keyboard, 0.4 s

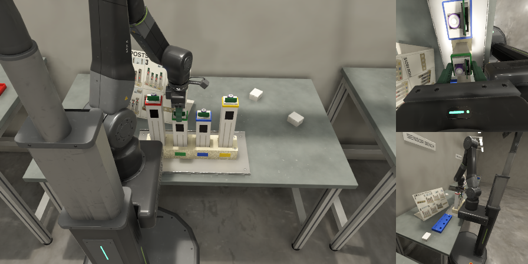R -56 710 783, -1 100 0, -1 0 -100, 46. Base. Camera 926, 1 72 70, 100 -2 0

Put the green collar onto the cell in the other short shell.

> s1 z15
